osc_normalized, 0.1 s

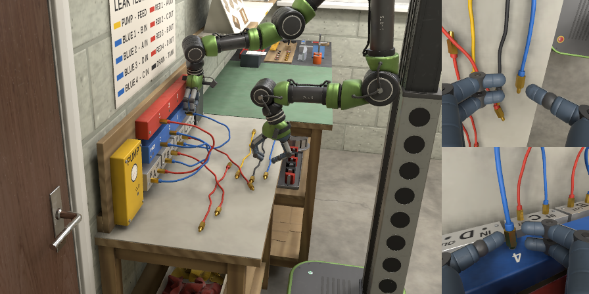R 641 14 989, 2 34 -94, 0 94 34, 22, tips 0 -22 129, 12 15 129, -12 18 130. L 338 189 912, 21 -1 -98, -98 -2 -21, 24, tips 0 21 130, 12 -20 131, -12 -20 131. Base. Camera 192 1701 1614, 18 -90 -40, -98 -20 2

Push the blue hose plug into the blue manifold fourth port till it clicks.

[-0.006, -0.006, 0.005, 0.000, 0.000, 0.000, 0.63, 0.000, 0.000, 0.000, 0.000, 0.000, 0.000, 0.000, 0.000, 0.000, 0.000, 0.000, 0.000, 0.000, 0.000, 0.000, 0.61, 0.000, 0.000, 0.000, 0.000, 0.000, 0.000, 0.000, 0.000, 0.000, 0.000, 0.000, 0.000]
